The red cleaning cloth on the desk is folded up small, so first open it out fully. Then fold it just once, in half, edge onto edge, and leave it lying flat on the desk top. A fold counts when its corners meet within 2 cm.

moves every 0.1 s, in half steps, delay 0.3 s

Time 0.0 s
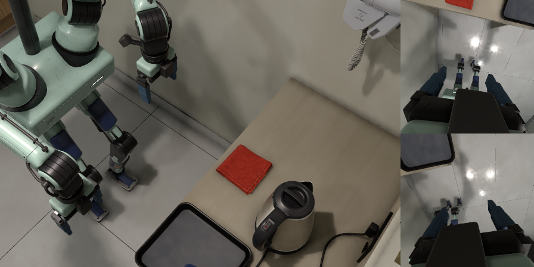C557 R433770361500600500438500422094e373697404 L478748444500600500438500422094e450682513

hold
R500502500 L500502500
Re500490497 Le503488500
Re501478493 Le504476499
R500502500e503464489 L500502500e508460497
R500504500e504452484 Le511448497
Re507444482 L500504500e514440494
Re507440479 L499502501e517436491
R499500501e508440477 Le517436491
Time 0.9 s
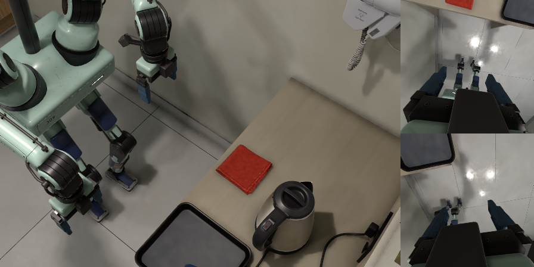C557 R433770361500600500438500422094e373695404 L478748444500600500438500422094e450680513

R500500500e510446479 L500500500e518442490
R500498500e510456482 L501498499e516452490
R500498500e508468486 Le511466491
hold
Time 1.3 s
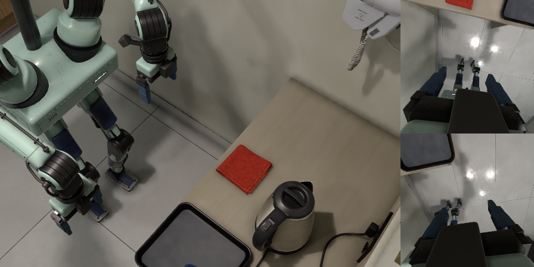C557 R432770361500600500438500422094e374686401 L478748444500600500438500422094e452671512

hold
hold
R500498500 L499498501
hold
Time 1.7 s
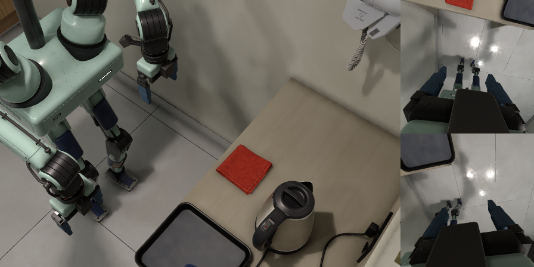C557 R433770361500600500438500422094e376680398 L478748443500600500438500422094e454664510

hold
hold
R510502504499498496460 L511508494499500499460
R526504511496496493460 L524518487497500497460
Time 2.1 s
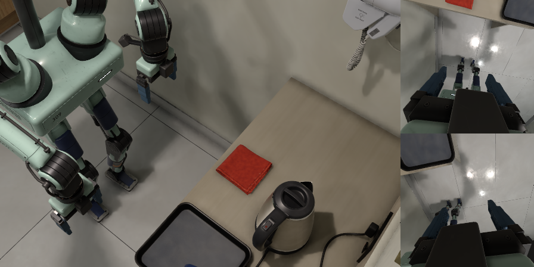C557 R432770361500600500438500422094e376680398 L478748444500600500438500422094e454664510

R551508522491494483460 L549536470496500493460
R576512531487490476469 L572554459493502490469
R595516541484488470500 L590570446490502487500
R605520545481486468500 L600578442487502484500
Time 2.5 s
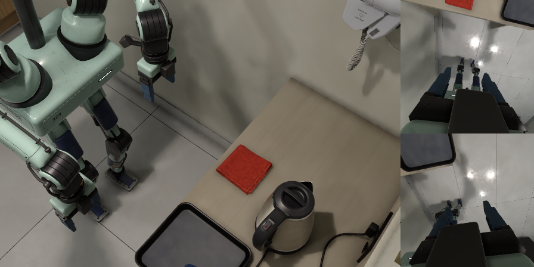C557 R433771361501600500438501421059e376680398 L479749443500600500438500422059e455665510

R612520549481486465500 L604582440487502484500
R612520549480486463500 L607582437486502483500
R612520549481486462500 L609582439487502484500
R613520550481486462500 L607582437486500483500
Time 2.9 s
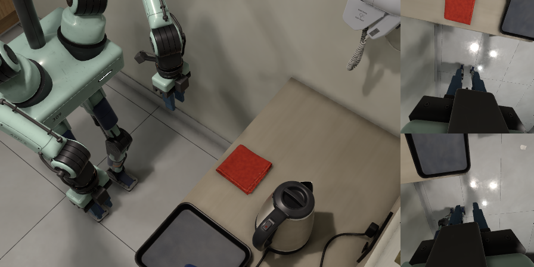C557 R446773366514599493443502418028e378679399 L490758436506600496437500422028e460669502

R612520552481484462500 L607582437486502483500
R609520552481484465500 L606580439486502483500
R594516545484486470500e574496539 L589570447489502486500
R574512536487490476500e568494542 L572556459491500489500
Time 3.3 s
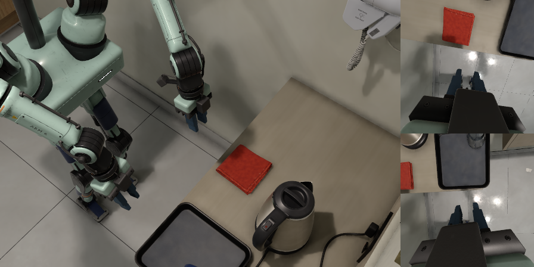C557 R463776373533593484449504414028e384679401 L506771427513598489437500423028e467678492

R557508528491492480500 L556544466491500492500
R545510525493492484500e541504521 L548536472493500493500
R547514527493492484500e523522489 L549538470493500493500
R564516532489490480500e508550452 L563548464493502490500
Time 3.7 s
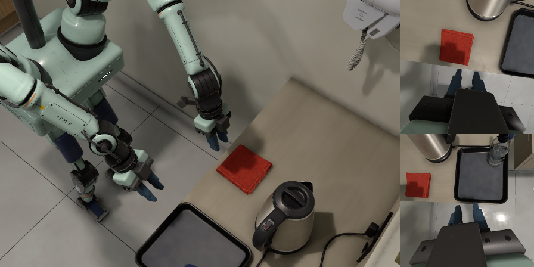C557 R477779379548585479456503410028e395679406 L519781419520597484436500423028e473689484

R582516536486490472500e507574431 L578560453490502487500
R596512539483488466500 L590570446489502486500
R601510541483488463500 L593572446489502486500
R586506535486490469500 L579560454490500487500
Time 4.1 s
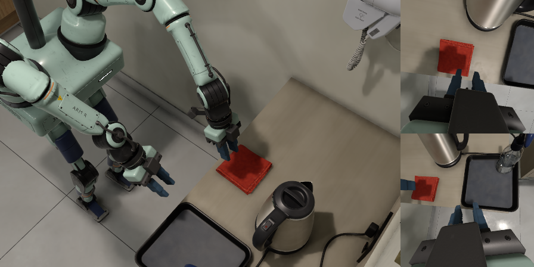C557 R485781384557579478461503408028e400681406 L528788414524595480436500423028e476697480

R565506528490492476500 L559546466
R538502515493496484500 L535528479494500494500
hold
R507500501
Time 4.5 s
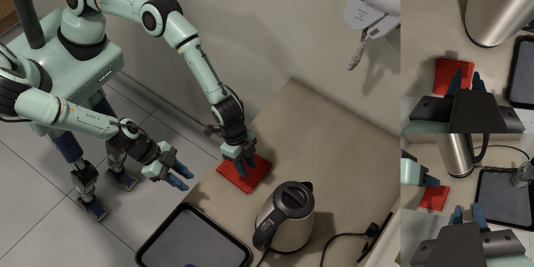C557 R498784390569569476466501406028e403694396 L540797407529592475435500424028e481714474

hold
hold
hold
L500508497
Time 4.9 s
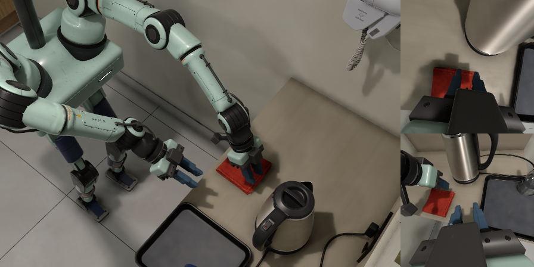C557 R504784392575562475468500405028e404699394 L546802403532591473435500424028e482721473

L501520496
L501540493499500499500
L503554492497498497500
L501560493
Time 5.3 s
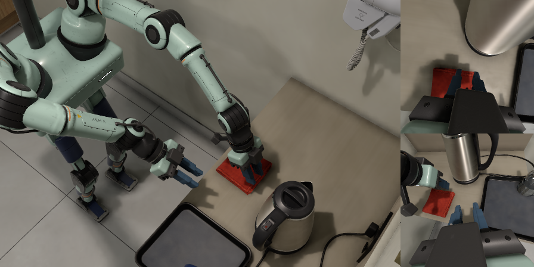C557 R504784392575561475468500405028e404700394 L546802403532591472435500424028e482721473

L501554496
L499542499
L500530500
hold
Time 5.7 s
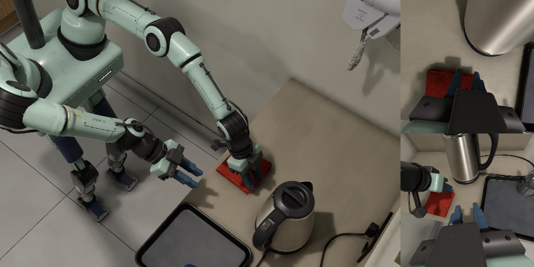C557 R504784392575561475468500405028e404700394 L546810402533590472436500423028e482727471

hold
hold
hold
L500502500
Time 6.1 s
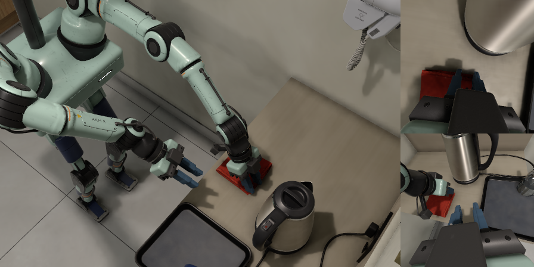C557 R504784392575561475468500405028e404700394 L546814402534590471436500423027e482731470

L500498500
hold
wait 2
L500500500500500500492
hold
